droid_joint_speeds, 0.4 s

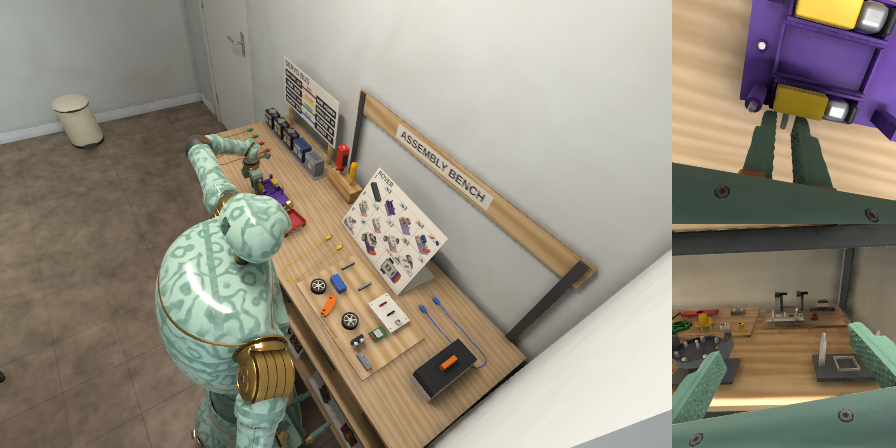R joints -19 39 -59 83 35 79 113, 207 -217 734, 96 26 -7, 27 -94 19, 110. L joints 69 108 -100 79 -90 64 -38, 190 715 902, 3 2 -100, 25 -97 -1, 15. Torso joints 354. Base. Camera 40 -531 2033, 28 61 -74, 94 -32 9

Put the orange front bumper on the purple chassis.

[0.00, 0.00, 0.00, 0.00, 0.00, 0.00, 0.00, 0.00, -0.17, 0.10, 0.55, 0.21, -0.31, 0.44, 0.17, 0.86, 0.000, 0.000, 0.000, 0.000]
